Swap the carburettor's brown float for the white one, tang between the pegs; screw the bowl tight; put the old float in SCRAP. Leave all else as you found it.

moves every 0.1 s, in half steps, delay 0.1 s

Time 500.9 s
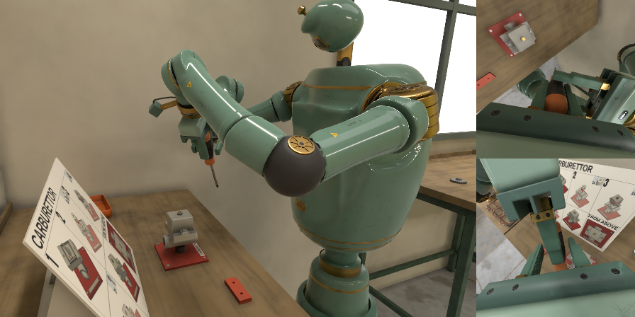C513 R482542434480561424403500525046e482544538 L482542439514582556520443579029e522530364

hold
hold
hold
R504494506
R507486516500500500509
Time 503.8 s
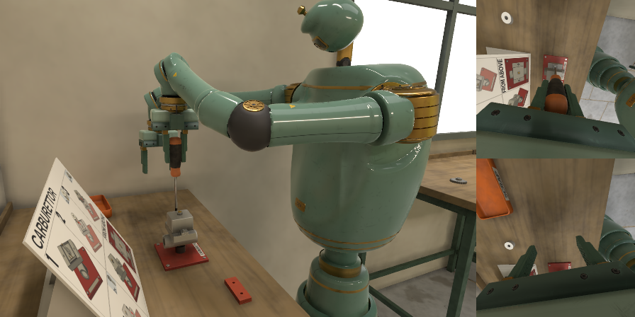C513 R438573495498600497585503553078e482521556 L462551447500600501594500534029e508520395

R496504508504510500500
R500500502
R500500500500500502497
hold
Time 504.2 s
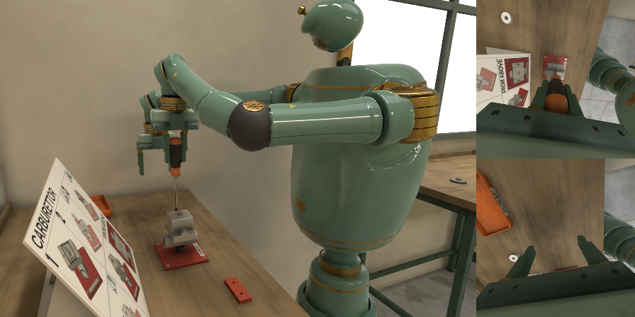C513 R436575498499600500590501544083e481520555 L462551447500600501594499534029e508520395

hold
R502498500
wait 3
L502504500
L500508500
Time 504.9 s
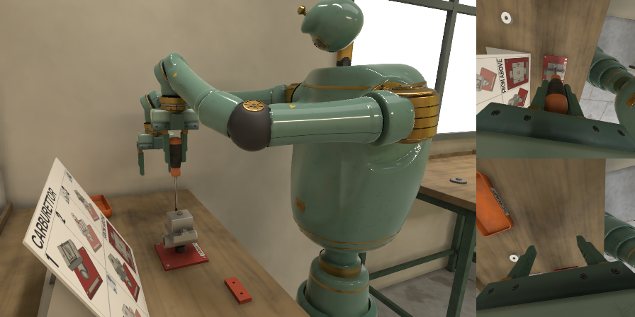C513 R436575498499600500590501544080e482520555 L462551447500600501594499534029e508520395

L500510500
L502510500
L502508500
L500508500
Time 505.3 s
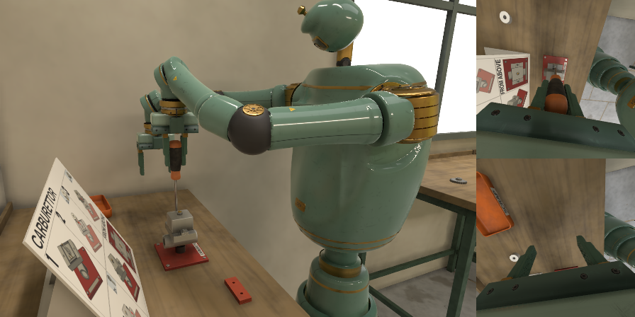C513 R436575498499600500590501544080e482520555 L462553447500600501594499534029e508522395

L500508500
L502508500
L502506500
hold
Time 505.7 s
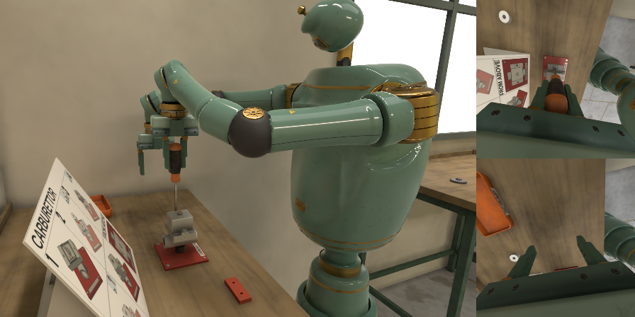C513 R436575498498600500590501544080e482520555 L462555447500600501594500534029e508523395

hold
L500506500500450498500
L500506500500400500500
L500506500500384500500
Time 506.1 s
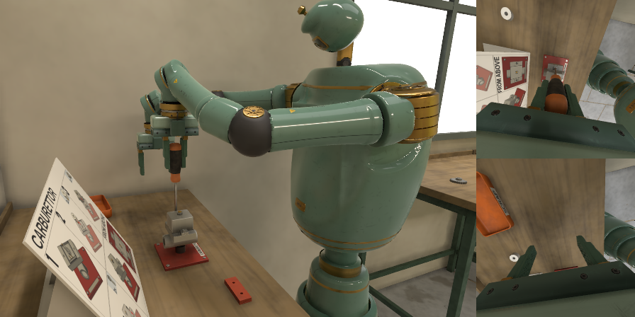C513 R436575498499600500590501544080e482520555 L462555447500600501588500548029e508521395

L500506500500382498500
L500506500500382498500
L500506500500382498500
L502506500500382498500
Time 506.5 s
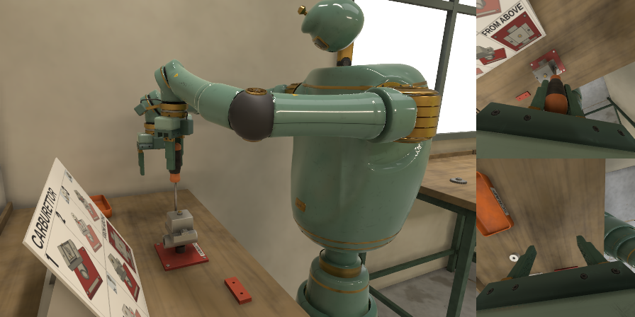C513 R436575498498600500590501544080e482520555 L461555446498600500518500598029e508513392

L502506500500382500500
L500506500502382500500
L500506500502382498500
L500506502502382500500
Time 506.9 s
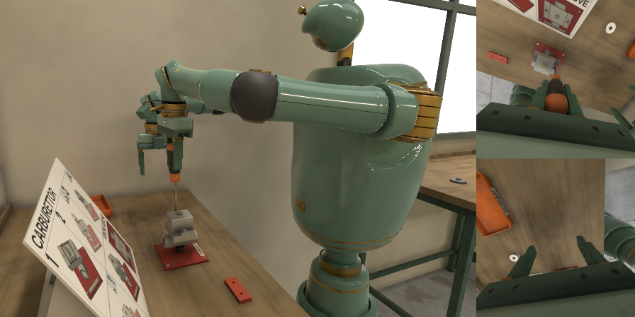C513 R437575497498600500590501544080e482520555 L461555445498600499434499575029e509505391

L502506502500382500500
L500506502502382500500
L500506500502382500500
L500506500500382502500e508460510
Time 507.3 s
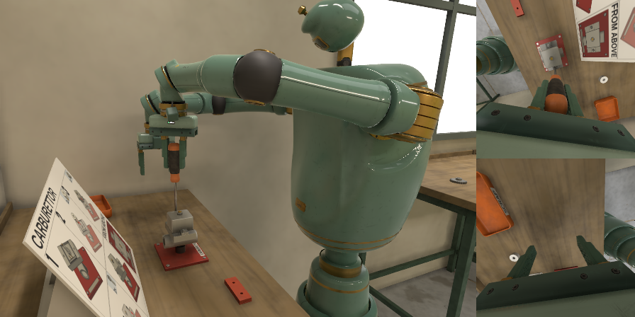C513 R437575498498600500590501544080e482520555 L461555445500600498400499495029e510497392

L502506500500382502500
L500506500500382502500
L500506500500384500500
L500506500500384500500e506478512
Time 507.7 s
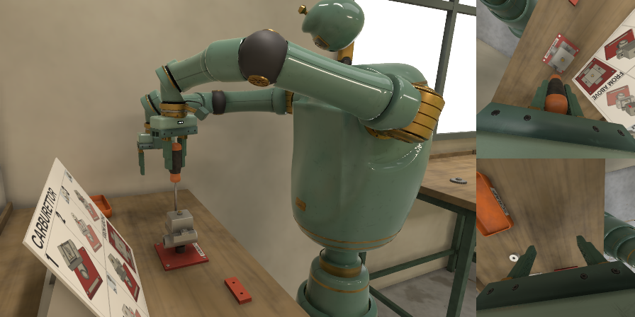C513 R437575498498600500590501544080e482520555 L462555445500600499442499419029e512489395

L502506500500382502500e500494504
L502506500500382502500e500500498
L500504500500390500500e502498500
L500496500500432500500e500500500
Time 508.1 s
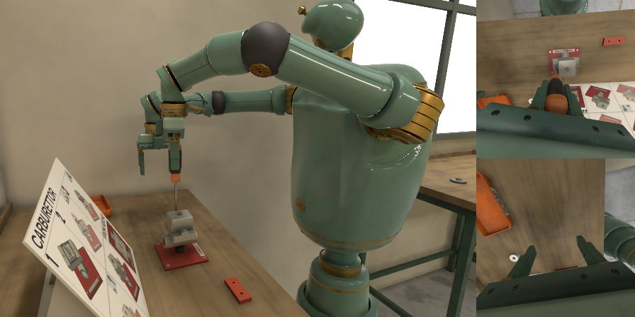C513 R437575498498600500590501544080e482520555 L463555446501600499527499404029e513486396

L500488500500484500500
L500488498500542500500
L502494498500590500500
L500498500500608500500
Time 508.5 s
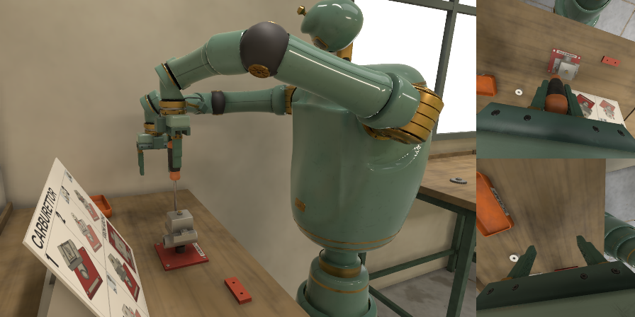C513 R436575498499600500590501544080e482520555 L462553446501600499541499409029e512487395

L498500500500610500500
L500500500500610500500
L502498500500610500500
L500498500500610500500
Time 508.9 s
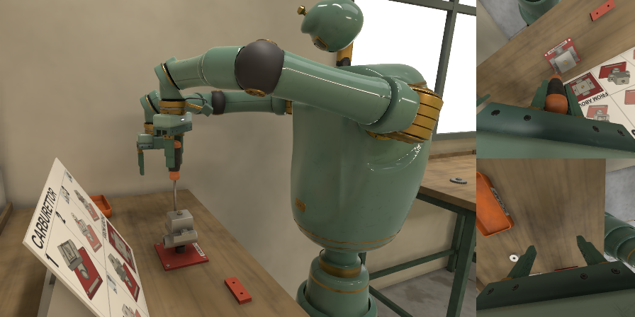C513 R436575498499600500590501544080e482520555 L462553445500600499459499409029e510495392

L500500502500610500500
L500500502500610500500
L500500500500610500500
L502500500498612500500
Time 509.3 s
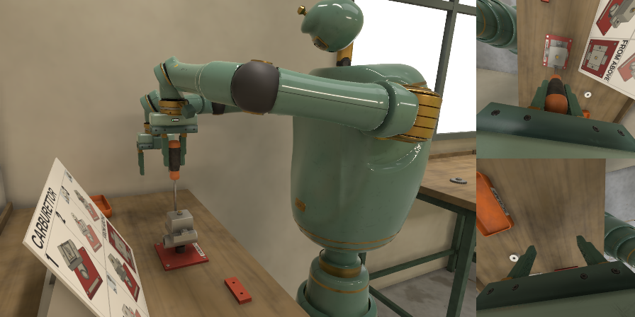C513 R436575498499600500590501544080e482520555 L461553445500600499404499471029e509503391

L502500502498612500500
L502498502500610500500
L502498502500610500500
L502500502500610500500
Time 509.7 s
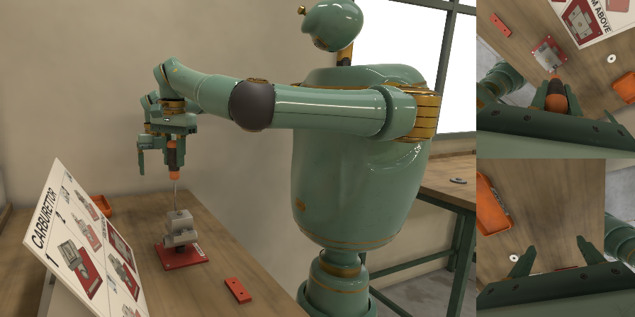C513 R436575498499600500590501544080e482520555 L461553445499600499416500554029e508511392

L502500502500610500500
L502500500500610500500
L502500502500610500500
L502498502500612500500e500518508
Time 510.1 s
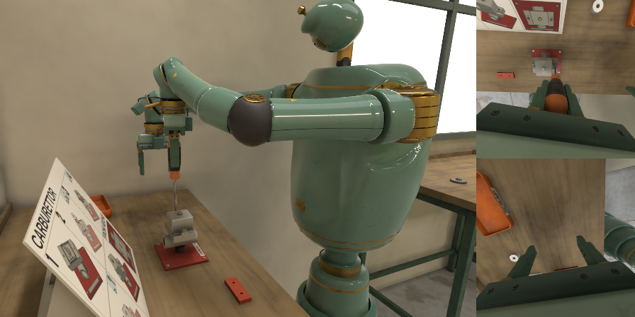C513 R436575498499600500590501544080e482520555 L461553446499600500485500599029e508518394

L504498500500610500500e500504500
L504500500500610500500e500500498
L502502498500602500500e500502498
L502508500500564500500
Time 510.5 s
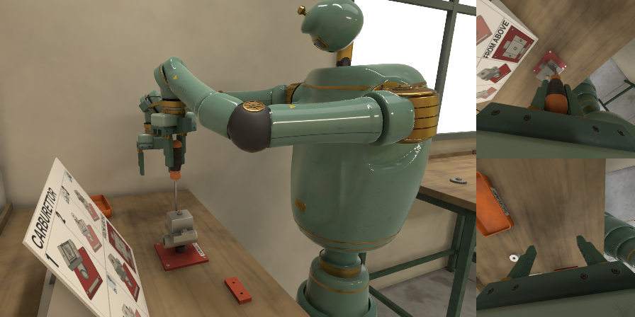C513 R436575498499600500590501544080e482520555 L461553447500600501565500576029e508520395

L502514500
hold
hold
hold
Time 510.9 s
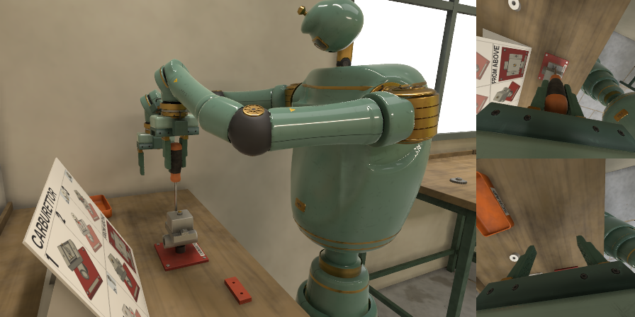C513 R436575498498600500590501544080e482520555 L462555447500600501584500555029e508522395

L500506500500452500500
L500506500500404500500
L500506500500388500500
L500506500500388498500
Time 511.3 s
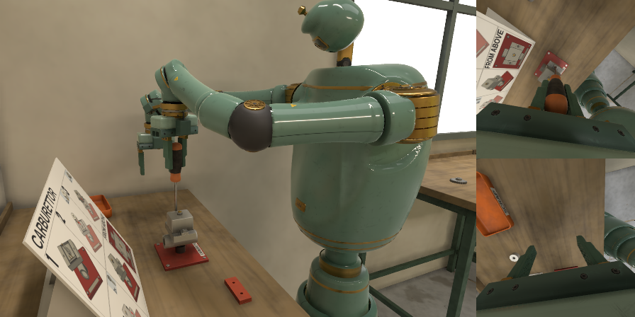C513 R437575498498600500590501544080e482520555 L461555447499600501560500580029e508519394

L500506500500388498500
L500506500500386498500
L500506500500386500500
L500506500500386500500
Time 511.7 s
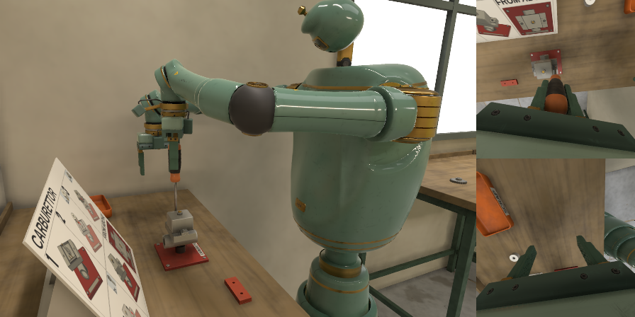C513 R437575498498600500590501544080e481520555 L461555446499600500469500595029e508509392

L500506500502386500500
L500506500502386500500
L500506500500386500500
L500506500500386500500
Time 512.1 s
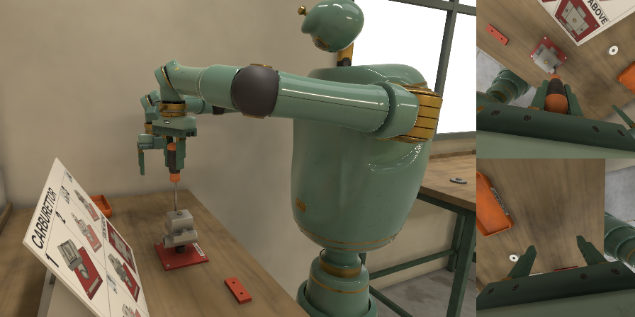C513 R437575497498600500590501544080e482520555 L461555445499600499412499548029e509503391

L500506500500386500500
L502506500500388500500
L502506500500388500500
L502506500500386500500
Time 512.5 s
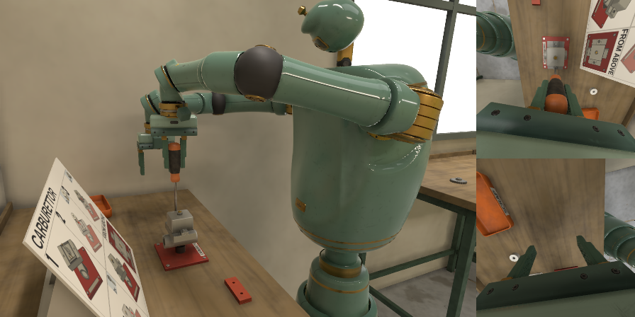C513 R437575498498600500590501544080e482520555 L462555445500600498406499465029e510495393

L502506500500386500500
L502506500500386500500e509464516
L500506502500386500500
L500506502500386502500e504484508
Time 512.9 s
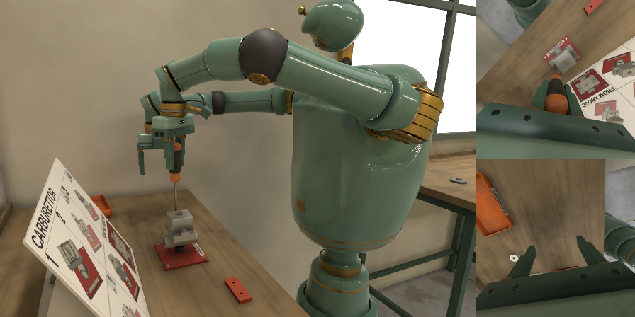C513 R437575498498600500590501544080e482520555 L463555445501600499465499406029e512488395

L502506502500386502500e500500498
L500504500500396502500e500504496
L500496500502434500500
L500488498502484500500
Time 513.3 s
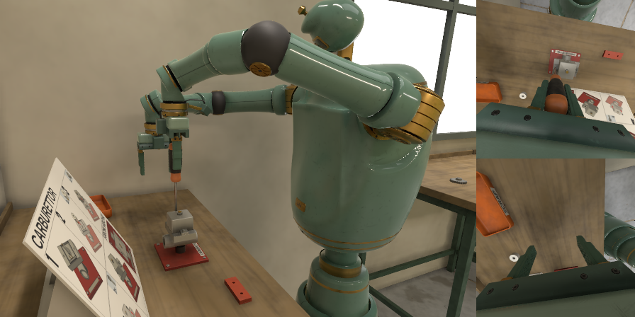C513 R436575498499600500590501544080e482520555 L463555446501600499546499411029e513486396

L500488500500542500500
L502494500500588500500
L500498498500608500500
L500500498500610500500
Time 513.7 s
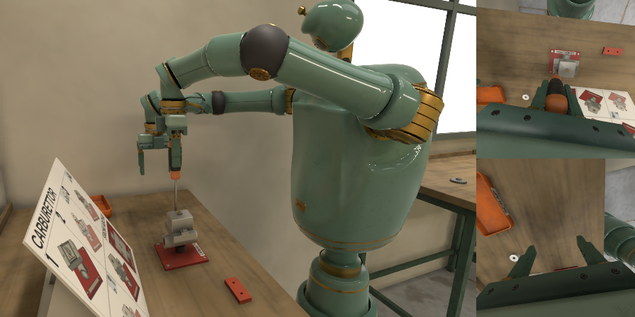C513 R436575498498600500590501544080e482520555 L463553446501600500522499402029e512488395

L500500500500610500500
L500498502500610500500
L500498500500610500500
L500500500500610500500
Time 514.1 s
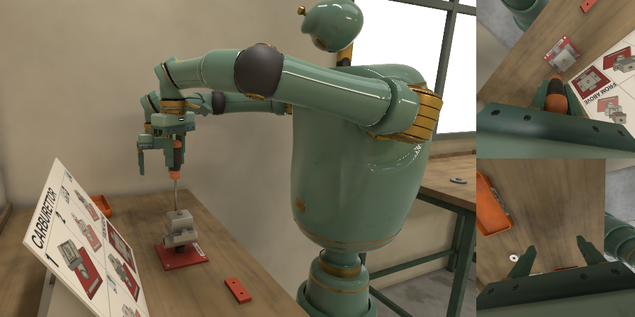C513 R436575498499600500590501544080e482520555 L462553445501600499441500420029e510497392

L500500500500612502500
L500500502500612502500
L500500502498610500500
L502500502498610500500
